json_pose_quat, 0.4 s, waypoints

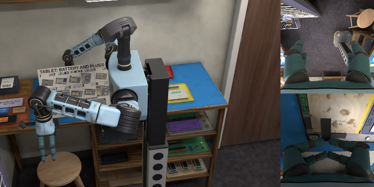R 342 -554 895, 0 7 -100, -100 -6 0, 8, tips 19 -14 108, 19 11 109, -19 6 107, -19 -6 107. L 387 409 1288, 0 0 -100, 0 -100 0, 112, tips 19 66 131, 19 -66 131, -19 -66 131, -19 66 131. Base. Camera 205 1411 2227, -13 -80 -59, -99 16 1
{"right": {"position": [0.342, -0.554, 0.895], "rotation": [0.025, -0.727, 0.685, 0.025], "gripper": 0.008, "thumb": [0.019, -0.014, 0.108], "index": [0.019, 0.011, 0.109], "middle": [-0.019, 0.006, 0.107], "ring": [-0.019, -0.006, 0.107]}, "left": {"position": [0.387, 0.409, 1.288], "rotation": [0.000, 1.000, 0.000, -0.001], "gripper": 0.112, "thumb": [0.019, 0.066, 0.131], "index": [0.019, -0.066, 0.131], "middle": [-0.019, -0.066, 0.131], "ring": [-0.019, 0.066, 0.131]}, "base": [0.000, 0.000, 0.000]}

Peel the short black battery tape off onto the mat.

{"right": {"position": [0.183, -0.583, 0.896], "rotation": [0.020, -0.727, 0.686, 0.026], "gripper": 0.000, "thumb": [0.019, -0.009, 0.105], "index": [0.019, 0.002, 0.103], "middle": [-0.019, 0.000, 0.103], "ring": [-0.019, 0.000, 0.103]}, "left": {"position": [0.388, 0.409, 1.288], "rotation": [0.001, 1.000, 0.000, 0.000]}}
